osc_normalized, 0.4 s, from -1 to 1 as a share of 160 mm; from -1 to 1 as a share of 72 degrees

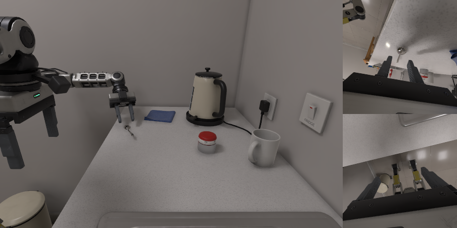R 341 9 1061, 0 0 -100, 0 -100 0, 110. L 440 414 949, 28 -71 -65, 93 37 0, 42. Camera 607 -348 1275, 3 93 -37, 100 -2 2

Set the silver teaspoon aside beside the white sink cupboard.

[0.000, 0.000, 0.000, 0.000, 0.000, 0.000, -1.00, 0.008, -0.019, -0.121, 0.000, 0.000, 0.000, 0.29]
